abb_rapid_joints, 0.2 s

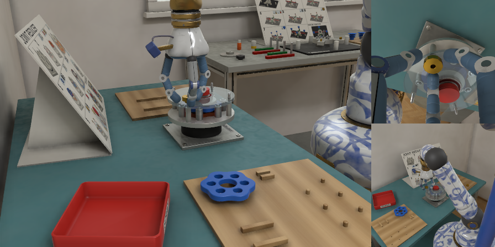R joints -32 32 -61 103 31 64 57, 490 -100 112, 0 0 -100, -10 -99 0, 33, tips 0 -25 147, 21 12 147, -22 13 147. Torso joints 461. Base. Camera 758 666 361, -30 -88 -36, -94 33 -3
MoveAbsJ [-32.5,32.2,-60.9,102.6,31.2,64.0,56.7], vmax, fine, tool0;
g_MoveTo 33.5;
Set_thumb [0.0,-24.6,146.6];
Set_index [20.9,12.2,146.7];
Set_middle [-21.9,12.8,146.7];
Set_torso [460.6];
Set_base [0.0,0.0,0.0];

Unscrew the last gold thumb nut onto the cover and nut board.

MoveAbsJ [-35.7,36.0,-67.0,102.5,36.1,66.4,82.4], vmax, fine, tool0;
g_MoveTo 33.8;
Set_thumb [0.0,-24.2,146.5];
Set_index [21.2,12.3,146.8];
Set_middle [-22.0,12.8,146.7];
